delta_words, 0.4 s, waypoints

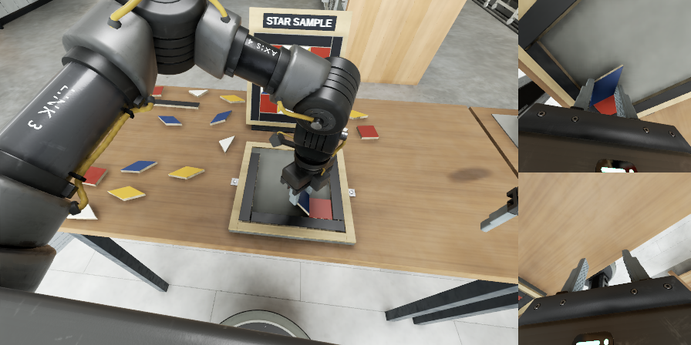R 492 437 188, -1 100 0, 86 0 -52, 62. L 102 479 307, -1 100 0, 79 0 62, 37. Base. Head 8 52. Camera 522, 0 79 62, 100 0 0

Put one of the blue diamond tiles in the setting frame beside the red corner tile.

R right 0 L left 1 down 11 away 1 tipaway 0 close 4 B500500500
